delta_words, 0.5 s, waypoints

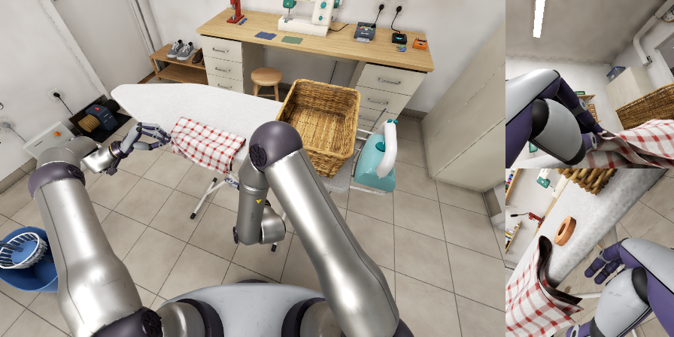R -56 611 435, -80 13 58, 59 34 73, 73, tips 17 6 137, 27 96 138, 6 96 138, -16 97 134. L -312 529 537, 92 34 21, -25 90 -36, 0, tips 12 -40 135, 22 -49 136, 6 -53 138, -12 -52 134. Camera 1436, 0 79 61, 100 0 0

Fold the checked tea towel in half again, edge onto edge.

R left 1 away 8 close 1t500500500i500500500m500500500r500500500 L right 1 down 5 near 2t509466483i498520489m500513492r500500500
